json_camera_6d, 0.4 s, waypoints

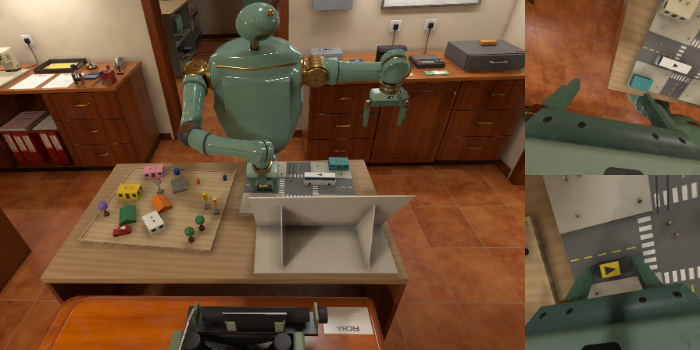R 7 43 1229, 6 57 82, 100 2 -9, 69. L 429 -188 1154, 4 79 61, -100 2 5, 110. Base. Camera 812, -4 -79 -61
{"right": {"position": [0.007, 0.043, 1.229], "rotation": [0.066, -0.822, 0.566, 0.996, 0.017, -0.090], "gripper": 0.069}, "left": {"position": [0.429, -0.188, 1.154], "rotation": [-0.025, 0.608, -0.794, -0.999, 0.019, 0.046], "gripper": 0.110}, "base": [0.000, 0.000, 0.000]}

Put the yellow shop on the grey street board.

{"right": {"position": [0.006, 0.041, 1.226], "rotation": [0.065, -0.821, 0.567, 0.996, 0.016, -0.091], "gripper": 0.070}, "left": {"position": [0.430, -0.187, 1.154], "rotation": [-0.025, 0.608, -0.794, -0.999, 0.020, 0.046], "gripper": 0.110}, "base": [0.000, 0.000, 0.000]}
